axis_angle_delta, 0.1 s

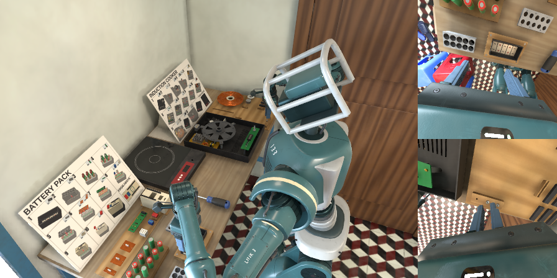R 300 -578 859, 0 0 -100, 51 -86 0, 15. L 312 312 970, 0 -1 -100, 1 -100 1, 80. Base. Camera -23 805 1856, 34 -69 -64, -91 -41 -4

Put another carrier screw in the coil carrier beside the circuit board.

right position: 0.0 0.0 -0.2; rotation: -0.21 -0.12 -0.97 0.1
